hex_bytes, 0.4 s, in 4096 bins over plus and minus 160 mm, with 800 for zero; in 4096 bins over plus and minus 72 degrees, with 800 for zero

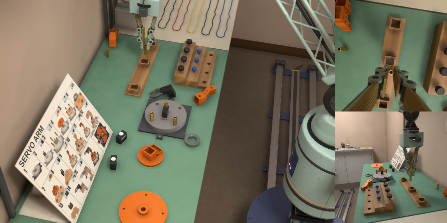R -49 1206 1619, -1 100 1, 98 1 -20, 13. Base. Camera 1339, 3 71 71, 100 -4 0

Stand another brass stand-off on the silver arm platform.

4CBA887A580780079BFFB800800800
